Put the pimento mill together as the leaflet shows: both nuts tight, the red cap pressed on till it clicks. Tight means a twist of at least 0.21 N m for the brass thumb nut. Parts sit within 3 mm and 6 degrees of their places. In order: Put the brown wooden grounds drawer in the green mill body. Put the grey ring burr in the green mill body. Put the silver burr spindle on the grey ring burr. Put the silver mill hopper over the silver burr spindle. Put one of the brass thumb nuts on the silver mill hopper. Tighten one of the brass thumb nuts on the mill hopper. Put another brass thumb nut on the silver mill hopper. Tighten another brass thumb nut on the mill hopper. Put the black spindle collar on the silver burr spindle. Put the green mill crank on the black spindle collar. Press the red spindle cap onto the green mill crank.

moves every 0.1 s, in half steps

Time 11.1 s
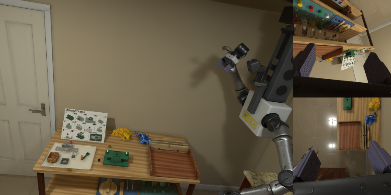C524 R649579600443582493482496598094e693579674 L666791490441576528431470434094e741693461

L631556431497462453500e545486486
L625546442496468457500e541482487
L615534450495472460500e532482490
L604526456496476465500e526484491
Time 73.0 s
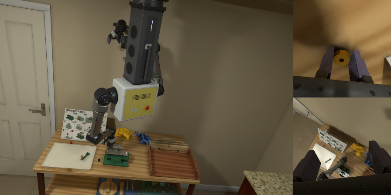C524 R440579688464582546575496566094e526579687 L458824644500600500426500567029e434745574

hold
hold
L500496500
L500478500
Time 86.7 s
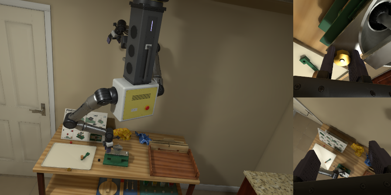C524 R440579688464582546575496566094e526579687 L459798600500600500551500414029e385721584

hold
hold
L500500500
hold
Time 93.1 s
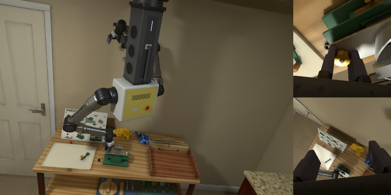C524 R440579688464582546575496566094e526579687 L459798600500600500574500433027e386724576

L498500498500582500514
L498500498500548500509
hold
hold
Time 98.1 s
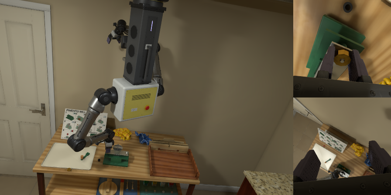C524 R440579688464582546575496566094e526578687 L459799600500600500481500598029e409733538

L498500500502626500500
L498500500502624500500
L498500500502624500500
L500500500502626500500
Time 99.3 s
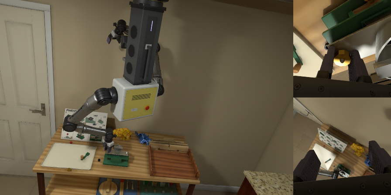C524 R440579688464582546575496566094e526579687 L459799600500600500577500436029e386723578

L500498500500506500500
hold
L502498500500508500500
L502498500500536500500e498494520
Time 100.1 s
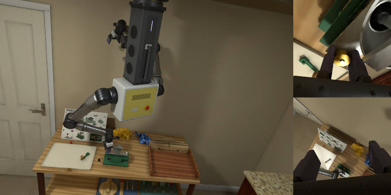C524 R440579688464582546575496566094e526578687 L459799600500600500552500414029e385721584

hold
L500500500500500500515
L500500500500500500508
hold
hold
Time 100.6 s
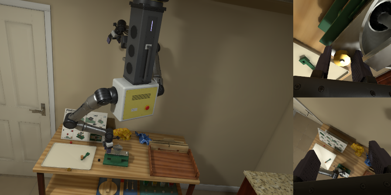C524 R440579688464582546575496566094e526578688 L459799600500600500552500414040e385721584

hold
hold
L500500500500478500500
L500500500500440500500
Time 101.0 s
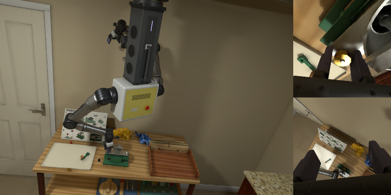C524 R440579688464582546575496566094e526578687 L459799600500600500560500420037e385722583

L500500498500406500500
L500500498500386500500
L502500500500378500500
L500500500500376500500
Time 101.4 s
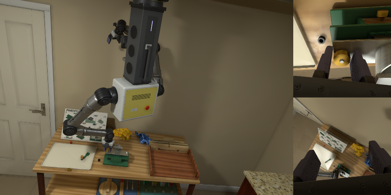C524 R440579688464582546575496566094e526578688 L459799600500600500599500489037e388726569

L500500500502382500500
L500500500502396500500
L502500500500428500463
L500500500500464500500
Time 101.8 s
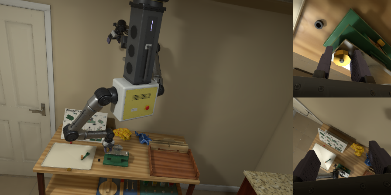C524 R440579688464582546575496566094e526578688 L459799600500600500586500551036e394729557

L498500500
hold
hold
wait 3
L500500500500528500500
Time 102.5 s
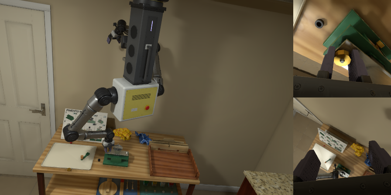C524 R440579688464582546575496566094e526578687 L459799600500600500585500552029e394729556

L500500500500556500500
L500500502500568500500
L500500500500564500500e484494530
L500500498500544500500
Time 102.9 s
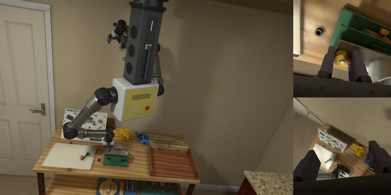C524 R440579688464582546575496566094e526579687 L459799600500600500599500514029e391728562

hold
hold
hold
L500500500500530500500
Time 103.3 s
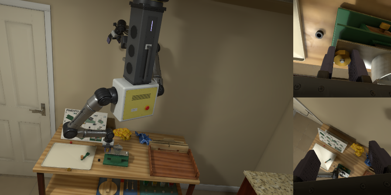C524 R440579688464582546575496566094e526579687 L459799600500600500600500506029e390728563

L500500500500556500500
L500500502500570500500
L500500500500566500500
L500500500500542500500
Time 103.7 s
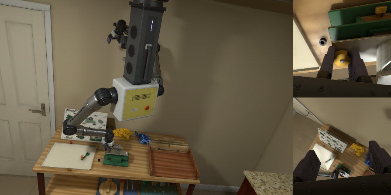C524 R440579688464582546575496566094e526579687 L459799600500600501593500464029e388726571

hold
hold
L500500500500534500500
L500500500500564500500
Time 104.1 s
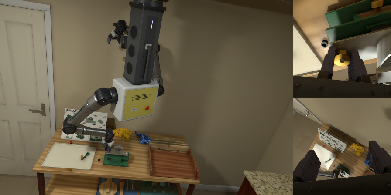C524 R440579688464582546575496566094e526579687 L459799600500600500587500452028e387725573

L500500502500554500500
L500500500498524500500
hold
hold
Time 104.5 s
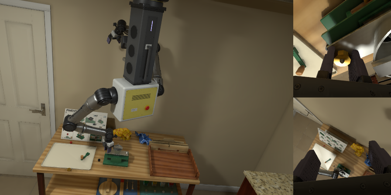C524 R440579688464582546575496566094e526579687 L459799600500600500574500433029e386723578

L500500500500502500514
L500500500500502500507
hold
hold
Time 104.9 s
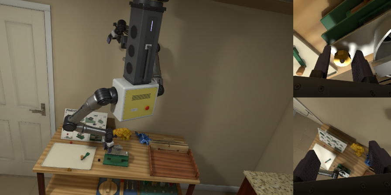C524 R440579688464582546575496566094e526579687 L459799600500600500573500432043e386723578

L500496500
L498478498
L493458495500498500514
L469448482500492500500
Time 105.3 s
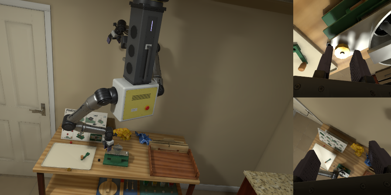C524 R440579688464582546575496566094e526579687 L458793599501600500574500433036e384722578

L441450469500486502500
L419470454500478502500
L412492449500472500500
L410512447500468500500
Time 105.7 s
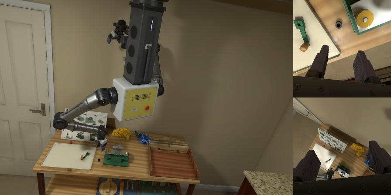C524 R440579688464582546575496566094e526579687 L442788590500600500584500446050e373711565

L410524449500468500500
L412534451500468500500
L412538451500468500500
L413540451500468500500
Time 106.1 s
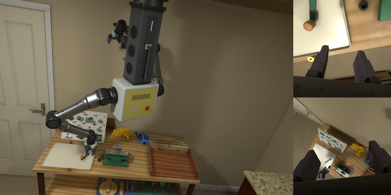C524 R440579688464582546575496566094e526579687 L424795579500600500594500467050e367700549

L415542452500468500500
L415542452500468500500
L417544452500468500500
L415542452500468500500
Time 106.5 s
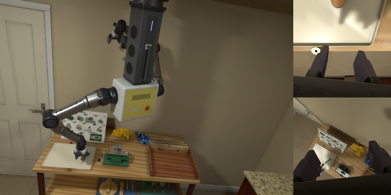C524 R440579688464582546575496566094e526579687 L406804569500600500599500489050e366694541

L419542452500470500500
L425538457500476500500
L437532466500484500500
L454524475
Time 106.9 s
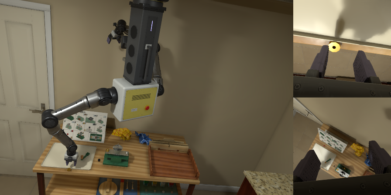C524 R440579688464582546575496566094e526579687 L392811560500600500600500504050e366691537

L471516482
L485508491
hold
L498500500500498502500
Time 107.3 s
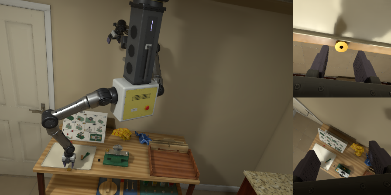C524 R440579688464582546575496566094e526579687 L389813559500600500600500504050e366691537

hold
L500500500500500500500
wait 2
L500518492
L499534484
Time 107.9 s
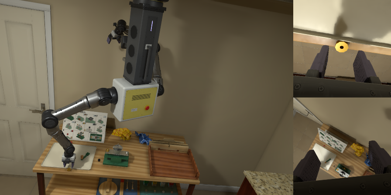C524 R440579688464582546575496566094e526579687 L389814558500600500600500505050e367692537

L503544484
L502540490
L500534498
L498524498
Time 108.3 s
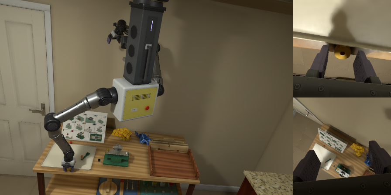C524 R440579688464582546575496566094e526579687 L389822556500600500600500505050e370699539

L500514500
hold
hold
L500498500500500500460
L500500500500500500460
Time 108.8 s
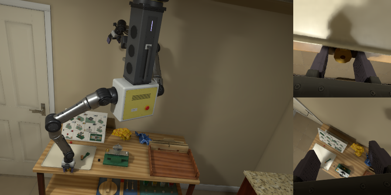C524 R440579688464582546575496566094e526579687 L389824556500600500600500505050e370700540

L500500500500500500460
hold
L500500500500500500460
L500500500500500500463
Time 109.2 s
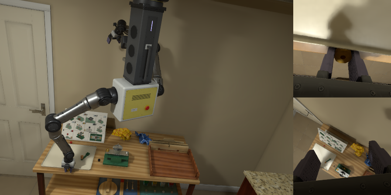C524 R440579688464582546575496566094e526579687 L389824556500600500600500505029e370700540

hold
hold
L500496500
L500478500
L498458500
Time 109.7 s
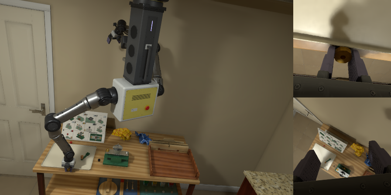C524 R440579688464582546575496566094e526579687 L390821556500600500600500505029e370699539

L496452499
L498462500
L502478500
hold
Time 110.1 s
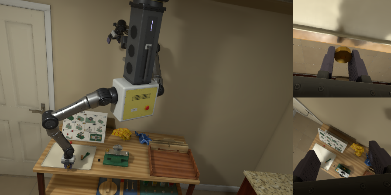C524 R440579688464582546575496566094e526579687 L389815556500600500600500505029e367692536

hold
hold
L527492499
L559482501500496500500
L589472500500490500500
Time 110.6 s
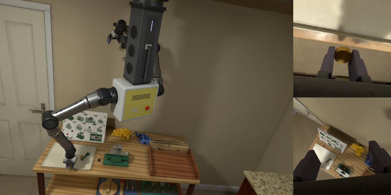C524 R440579688464582546575496566094e526579687 L395813556500600500600500506029e368693535

L602468501502486500500
L610466500502482500500
L611466503500478500500
L611466503500476500500
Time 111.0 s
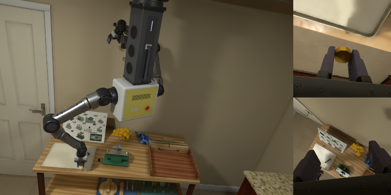C524 R440579688464582546575496566094e526579687 L416806557500600500598500518029e372696531

L610466500500476500500
L612466501500476498500
L611464503500476498500
L609466502500476500500
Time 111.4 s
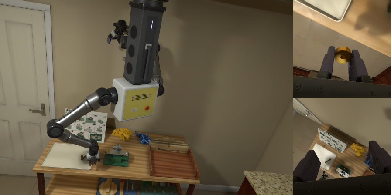C524 R440579688464582546575496566094e526579687 L439799557500600500594500535029e378705530

L609466502500476500500
L611466505500476500500
L610466510500476500500
L610470523500476500500
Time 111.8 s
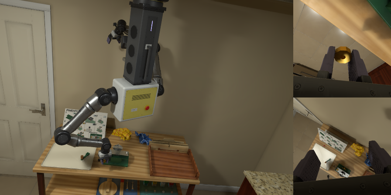C524 R440579688464582546575496566094e526579687 L462792559500600500586500551029e391718529

L607474536500478500500
L601478549500478500500
L592482564500476500500
L581488578500476500500
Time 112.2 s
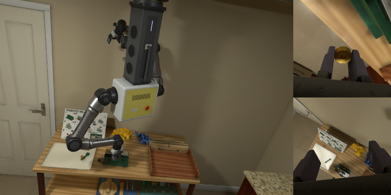C524 R440579688464582546575496566094e526579687 L482787569500600500576500565029e410732533

L575494589500476500500
L564500595500478500500
L559502597500480498500
L552508591500484500500
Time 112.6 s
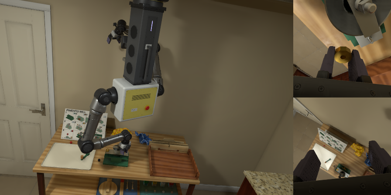C524 R440579688464582546575496566094e526579687 L496787588500600500565500576029e427741544

L545516576500490500500
L530524548
L514526525
L503518507
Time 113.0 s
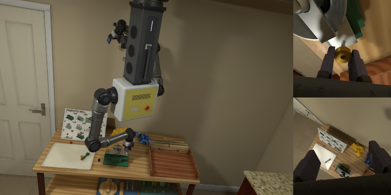C524 R440579688464582546575496566094e526579687 L503791599500600500561500579029e436744553

hold
hold
hold
L500502498
L500506498
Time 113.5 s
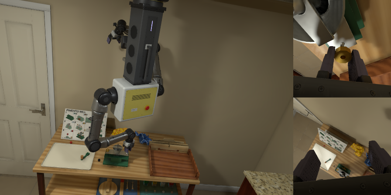C524 R440579688464582546575496566094e526579687 L503792599500600500562500579029e436744553

hold
L500504500
L500506500
L500510500
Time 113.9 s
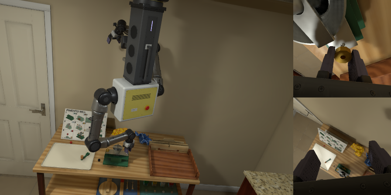C524 R440579688464582546575496566094e526579687 L503793599500600500562500579029e436744553

L500514500
L500518500
L500518500
L500514500
